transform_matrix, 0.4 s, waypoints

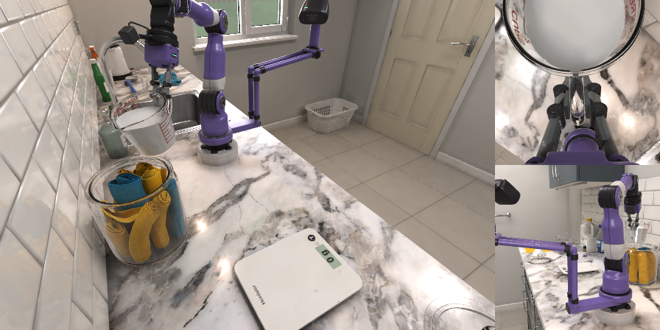R 167 -178 299, 27 -29 -92, -73 -68 0, 8. Camera 742 -251 498, -73 37 -58, 47 88 -3
matrix: 0.626 -0.731 0.272 0.167 -0.672 -0.683 -0.288 -0.178 0.396 -0.002 -0.918 0.299; gripper: 0.008

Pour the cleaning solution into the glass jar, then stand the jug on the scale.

matrix: 0.624 -0.731 0.277 0.167 -0.669 -0.683 -0.294 -0.178 0.404 -0.002 -0.915 0.302; gripper: 0.000
